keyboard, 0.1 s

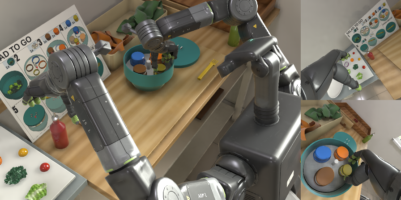R 56 840 1009, 0 100 0, 55 0 84, 50, tips 15 14 124, 24 80 126, 7 79 125, -10 41 66, -21 39 59. L -207 629 585, 0 100 0, 80 0 -60, 96, tips 15 12 123, 21 -106 124, 4 -106 125, -13 -107 122, -28 -104 102. Base. Camera 962, 2 71 70, 100 -2 0

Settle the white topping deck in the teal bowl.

R> d4 r6 w10 q5 L> s1
